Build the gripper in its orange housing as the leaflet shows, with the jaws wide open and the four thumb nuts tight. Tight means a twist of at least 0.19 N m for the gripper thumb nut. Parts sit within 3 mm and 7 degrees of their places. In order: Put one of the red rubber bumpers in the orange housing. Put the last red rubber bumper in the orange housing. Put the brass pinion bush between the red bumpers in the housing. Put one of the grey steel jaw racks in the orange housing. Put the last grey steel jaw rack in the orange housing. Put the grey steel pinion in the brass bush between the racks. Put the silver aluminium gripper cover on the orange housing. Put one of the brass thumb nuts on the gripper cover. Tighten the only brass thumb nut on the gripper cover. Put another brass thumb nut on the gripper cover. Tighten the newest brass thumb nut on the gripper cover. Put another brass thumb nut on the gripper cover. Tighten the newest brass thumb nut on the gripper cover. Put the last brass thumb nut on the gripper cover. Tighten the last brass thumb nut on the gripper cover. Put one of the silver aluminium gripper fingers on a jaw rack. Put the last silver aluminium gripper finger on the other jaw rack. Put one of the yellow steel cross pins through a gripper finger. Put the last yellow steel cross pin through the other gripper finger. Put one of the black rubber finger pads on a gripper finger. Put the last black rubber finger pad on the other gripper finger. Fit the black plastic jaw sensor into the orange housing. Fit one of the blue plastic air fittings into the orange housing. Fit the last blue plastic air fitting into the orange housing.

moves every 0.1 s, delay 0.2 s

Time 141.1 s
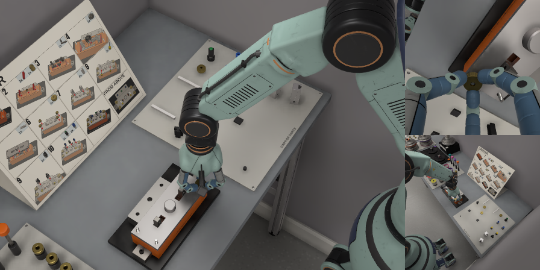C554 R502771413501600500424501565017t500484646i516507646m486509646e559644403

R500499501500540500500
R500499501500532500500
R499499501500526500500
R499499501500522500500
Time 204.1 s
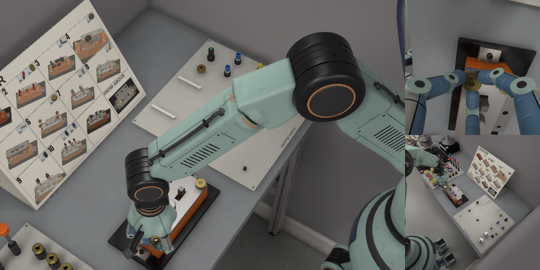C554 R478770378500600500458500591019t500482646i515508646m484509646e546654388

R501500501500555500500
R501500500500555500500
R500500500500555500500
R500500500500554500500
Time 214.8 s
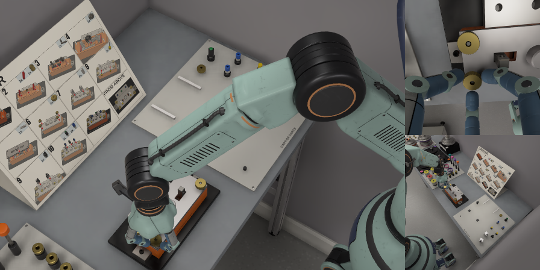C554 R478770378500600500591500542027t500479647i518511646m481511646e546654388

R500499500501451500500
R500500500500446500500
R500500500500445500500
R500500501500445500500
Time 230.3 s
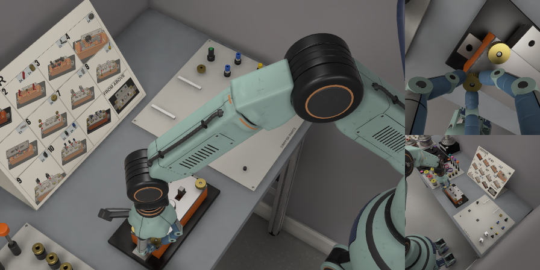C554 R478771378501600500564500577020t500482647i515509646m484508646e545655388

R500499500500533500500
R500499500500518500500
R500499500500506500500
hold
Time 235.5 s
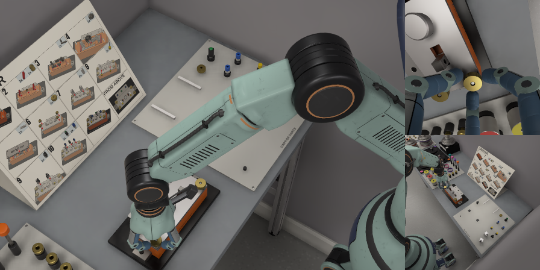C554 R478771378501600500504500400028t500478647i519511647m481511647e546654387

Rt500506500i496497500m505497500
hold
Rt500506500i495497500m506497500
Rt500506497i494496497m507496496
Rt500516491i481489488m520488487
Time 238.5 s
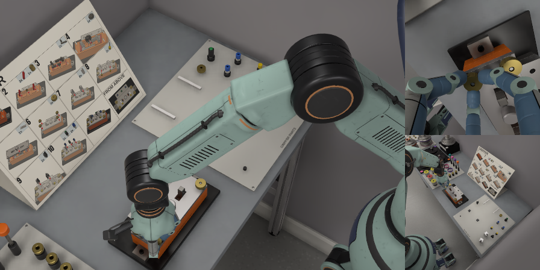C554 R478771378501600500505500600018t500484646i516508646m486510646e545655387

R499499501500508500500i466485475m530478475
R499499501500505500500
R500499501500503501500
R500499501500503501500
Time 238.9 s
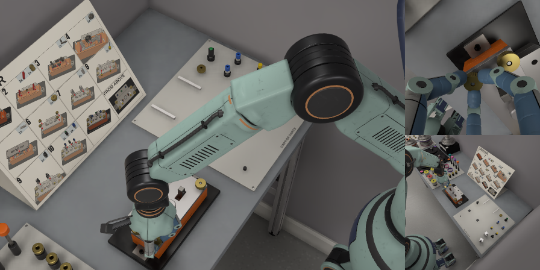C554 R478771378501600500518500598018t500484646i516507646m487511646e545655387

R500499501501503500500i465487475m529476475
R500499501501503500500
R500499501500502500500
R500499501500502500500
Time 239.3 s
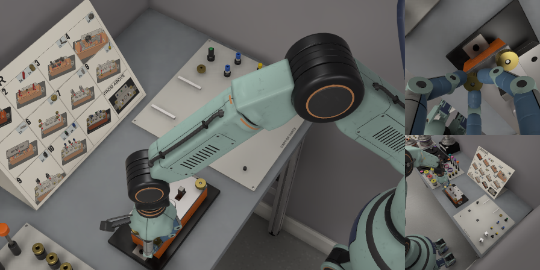C554 R478771378500600500523500597018t500484646i516506646m487511646e546654387

R500499501500503500500i465489475m528475475
R500499501500503500500
R501499501500503500500
R501499501500503500500i465490476m528473475
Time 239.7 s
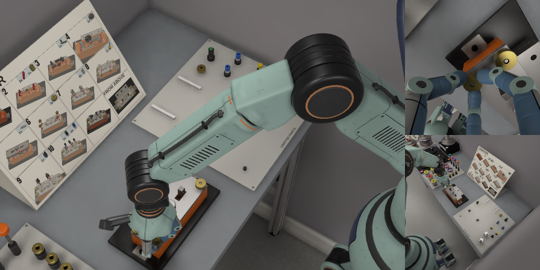C554 R478771378500600500526500597018t500484646i515506646m486511646e545654387

R501499501500504500500
R501499501500506500500
R501499501500507500500i465491476m528472474
R501499501500505500500
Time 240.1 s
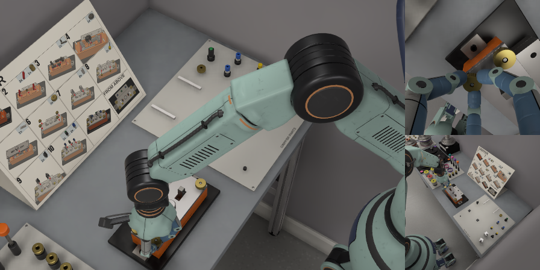C554 R478771378500600500531500595018t500484646i515506646m486511647e545654387

R501499501500503500500
R501499501500503500500t501526484i464492475m531477474
R501499501500503500500m533482474
R501499501500503500500
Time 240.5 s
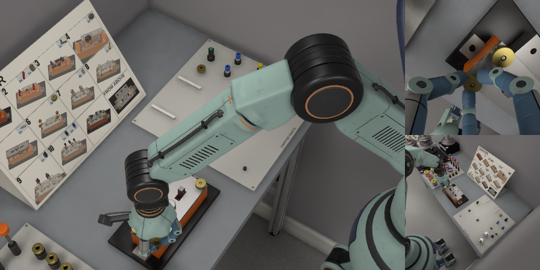C554 R478771378500600500537500593018t500484646i515507646m482503646e545654387

R502499501500503500500m534483474
R502499501500504500500
R501499501500504500500
R501499501500503500500m534483474
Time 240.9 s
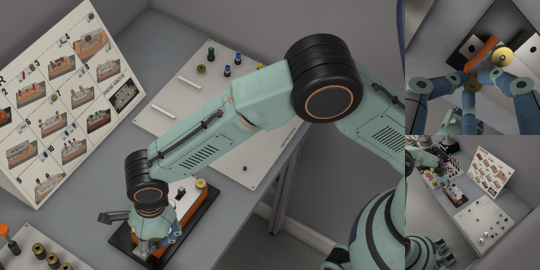C554 R478771378500600500540500592017t500484646i515507646m482504646e545654387

R502499501500503500500
R502499501500503500500
R501499502500503500500t500524485m534484474
R501499502500504500500
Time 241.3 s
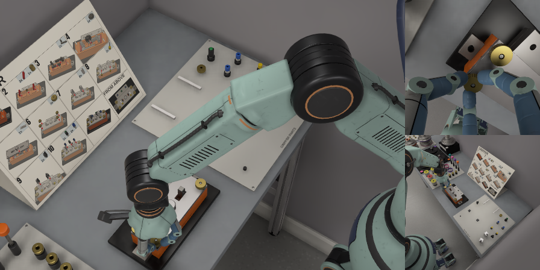C554 R478771378500600500544500590017t500485646i515507646m483505647e545654387

R501499501500504500500
R501499501500503500500
R501499501500503500500i465488475m535484474
R501499501501503500500t500525485i469483476
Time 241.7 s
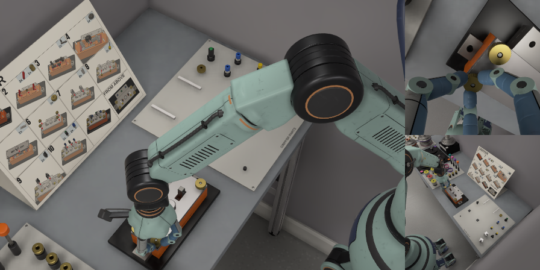C554 R478771378500600500548500588018t500484646i512512646m483506646e545654387

R501499501501504500500
R501499501500507500500i469482476m535484474
R501499502500507500500
R500499502500505500500
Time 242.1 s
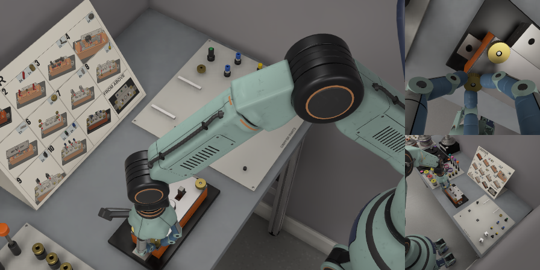C554 R478771378500600501551500586018t500484646i512513646m484507646e545654387

R500499501500504500500
R500499501500503500500i468482475m534484474
R500499502500503500500
R500499502500503500500
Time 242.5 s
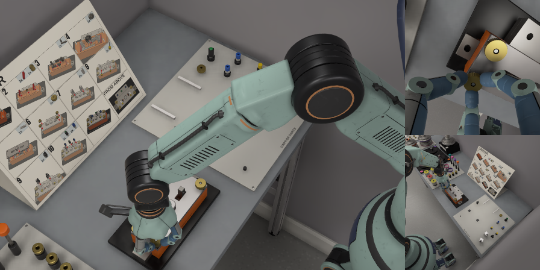C554 R478771378500600500558500582017t500484646i513511646m485508646e545654387

R500499501500504500500
R500499501500507500500
R500499502500508500500
R500499502500508500500
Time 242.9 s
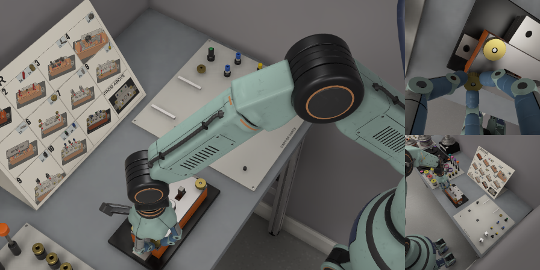C554 R478771378500600500562500579017t500484646i514510646m486509646e545654387

R500499502500508500500
R500499502500509500500
R500499502500507500500
hold
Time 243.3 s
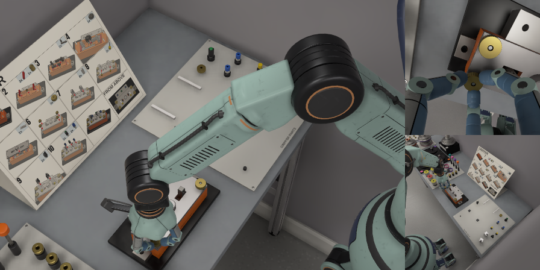C554 R478771378500600500570500571018t500484646i515509646m487510646e545654387

hold
R500500501500500500500i465486474m531480475
hold
hold
Rm530479475
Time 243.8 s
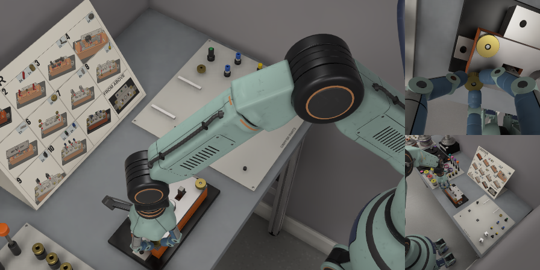C554 R478771378500600500573500568018t500485646i516509646m487511646e545654387

R500500500500500500500
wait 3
Rt500523487i465485475m529480477
Rt500512495i482493491m515489491
Rt500499500i500500501m500500501
Rt500498500i502501500m498501500
Rt500497499i502502499m497502499
Ri501501499m498501499
Ri501501500
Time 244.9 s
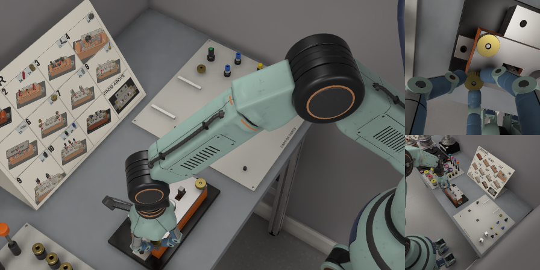C554 R478771378500600500573500568023t500482646i519510647m485512647e545654387

Rt500499500m499501500
Rt500498501i500501500m498499500
R500498501500493500500
R500495502500480500500
R500495502500464500500m499499500
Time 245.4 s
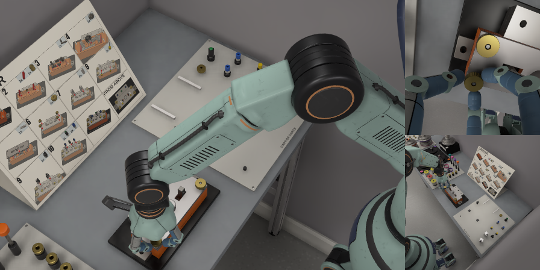C554 R478771378500600500572500569027t500479646i519511647m483512646e546654387

R500498501500451500500t500499500
R500501500500452500500
R500504500500461500500
R500504500500475500500
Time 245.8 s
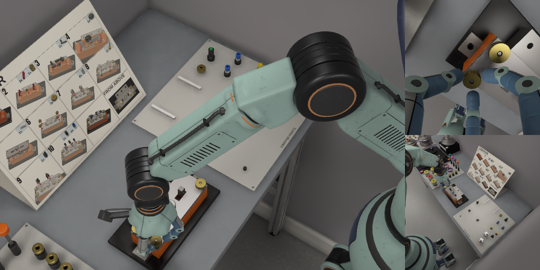C554 R478770378500600500523500597027t500478646i519511646m482511646e546654388

R500502500500489500500
hold
hold
Rt500505500i496498500m504497500
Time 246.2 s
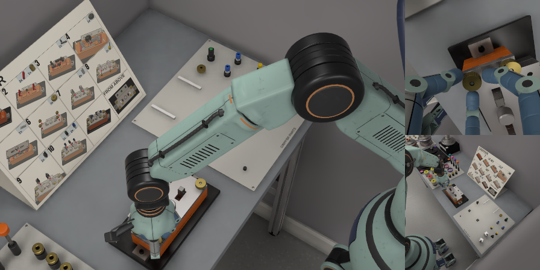C554 R478771378500600500491500600028t500478646i519511646m482511646e546654387

hold
Rt500505500i496498500
Rt500499500i496497500m499500500
Rt500507497i493495496m508495496
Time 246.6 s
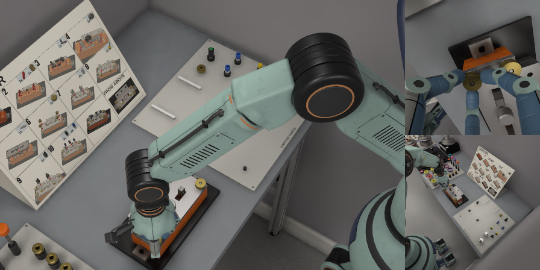C554 R478771378500600500492500600022t500480647i516509647m483510647e546654387

Rt500517491i480488487m521488487
Rt500521489i477487484m525486484
hold
R500499500500501500500t500522488i476485483m527485482
R500499500500506500500t500524487i473483480m529484479
R500499500500511500500t500526485i471482477m532482476
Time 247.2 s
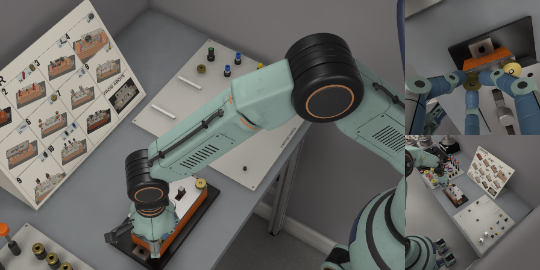C554 R478771378500600500492500600018t500483646i514509646m485508646e546654387

R500499500500512500500
R500499500500511500500t500523487i473485480m527483480
R500499500500510500500t500518491i477489486m521485486
R499499500500509500500
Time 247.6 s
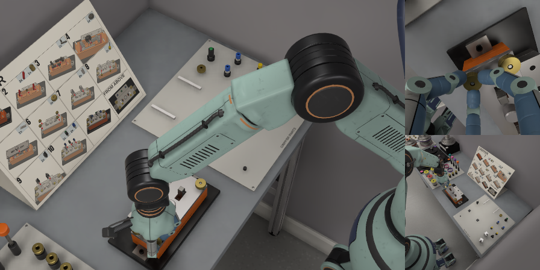C554 R478771378501600500509500600018t500483646i516507646m487510646e546654387

R499499500500508500500t500521489i473488483m523482483
R499500500500507500500t500524486i470487479m526480479
R500500500500507500500t500526484i467486476m528478476
R500499500500507500500i467487476m527477476
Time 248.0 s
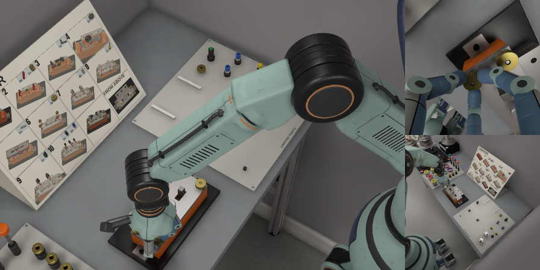C554 R478771378501600500521500598018t500483646i516506646m487511646e545655387

R499499500500507500500i466488476
R499499501500507500500t500525485m526475477
R499499501500506500500
R499499501500504500500
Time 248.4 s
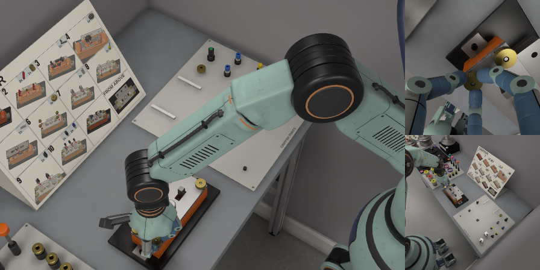C554 R478771378501600500530500595018t500483646i517505646m489512646e545655387

R499499501500503500500i465490476m524474477
R499499501500503501500
R499499501500503501500i464491476m524473477
R499499501500503500500i464492476m524472476
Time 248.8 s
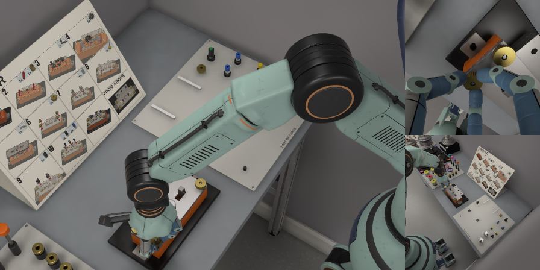C554 R478771378500600500534500594018t500483646i516505646m488512646e546654388

R500499500500503500500
R501500500500503500500i466493477m525470475
R501499500500503500500
R501499500500503500500t501525485i466494478m525469475
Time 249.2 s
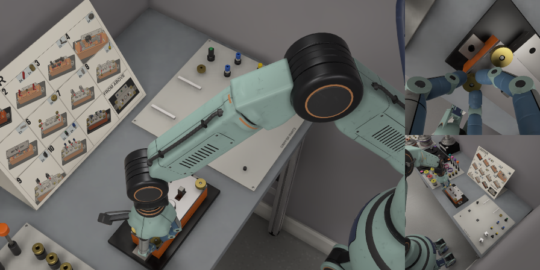C554 R478771378500600500538500593017t500483646i514505645m487512646e545654388

R501500500500503500500
R501499500500503500500t501525485i466496478m524468474
R501499499500505500500
R502500499500506500500
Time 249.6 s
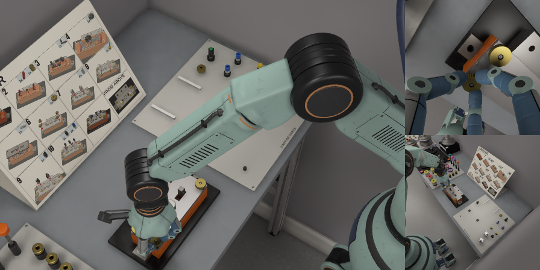C554 R478771378500600500541500591017t500483646i514504645m487512646e545654388

R502499499500505500500
R502499499500504500500t501526484i466498478m523466473
R501500499500503500500
R502499499500503500500
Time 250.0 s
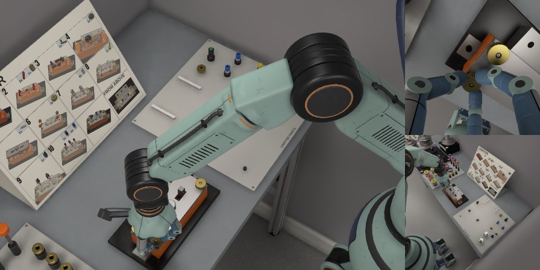C554 R478771378500600500547500588017t500483646i514505645m487512646e545654388

R502499499500503500500t501525485i466499479m523465473
R502500499500503500500t501526484
R502500499500503500500
R501500500500500500500t501526484i467500479m523465472
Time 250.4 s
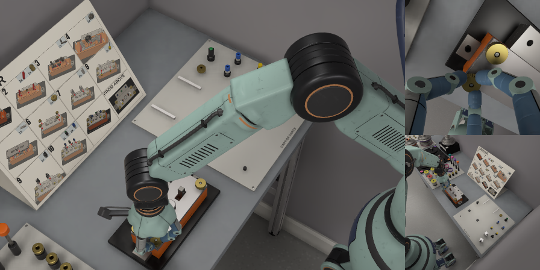C554 R478771379500600500550500587017t500483646i513506645m486512646e545654388

hold
hold
Rt501526484i476492484m524466472
Rt500525485i499482496m533493479
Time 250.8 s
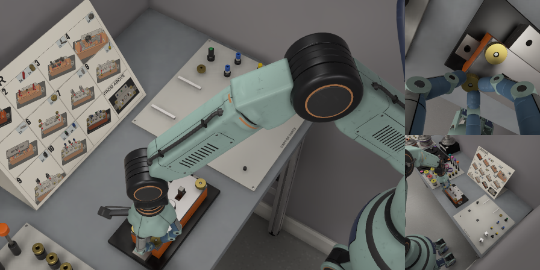C554 R478771378500600500549500587017t500484645i489511632m483498644e545654387

Rt500519490i507487504m523505491
Rt500515493i509491505m518506495
R500500500500500500500t500508497i509495504m512508499
Rt500502499i512500506m504512502
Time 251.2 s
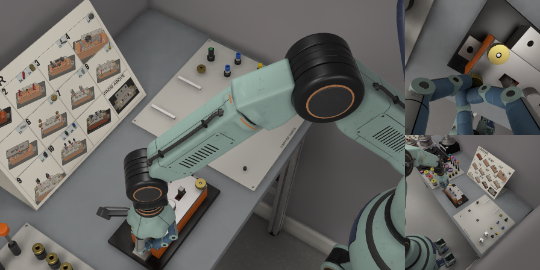C554 R477770378499600499550501587004t500490644i493503636m491491639e546654387

Rt500496501i515504508m499515505
R501502502i512503506m499514504
Rt500499501i505501503m501508503
Rt500502500i502501502
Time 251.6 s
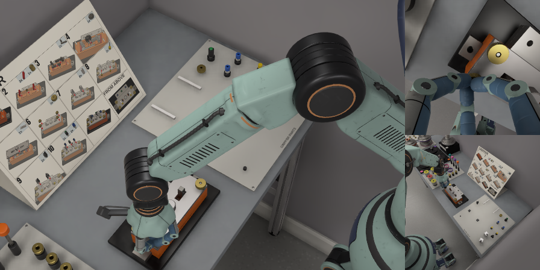C554 R477770378499600499550501587003t500488645i505504642m491501642e546654388

hold
R500500500m500504502
Rm501504502
Rt500501500
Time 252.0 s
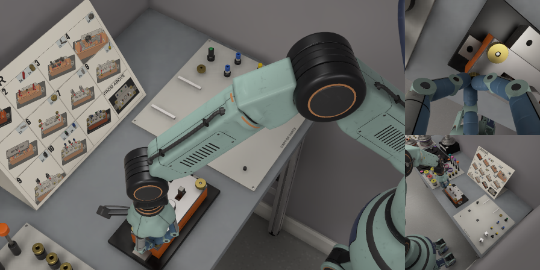C554 R477769378499600499550501587002t500489645i506505643m492503643e546654387

Rt500501500i501500501m501502501
R500500500
hold
Rm501502500
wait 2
Rt500498501i502501501m499502501
Rt500493501i507504502m494505502
Rt500489501i511506502m489507502
